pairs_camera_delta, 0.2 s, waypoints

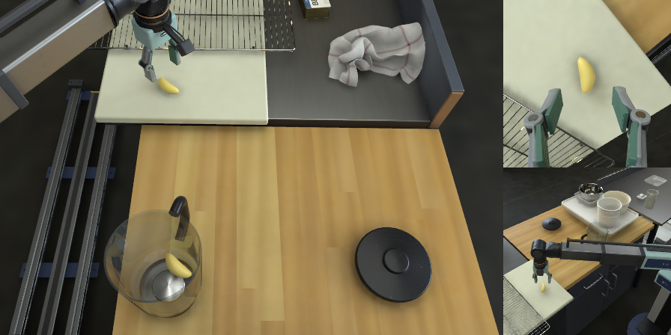R -194 -221 923, -5 50 86, -67 63 -40, 59. Base. Camera 792, 5 -50 -86

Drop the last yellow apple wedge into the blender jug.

position x=-2 y=+7 z=+13 rotation rx=+0.2 ry=-0.1 rz=-0.1
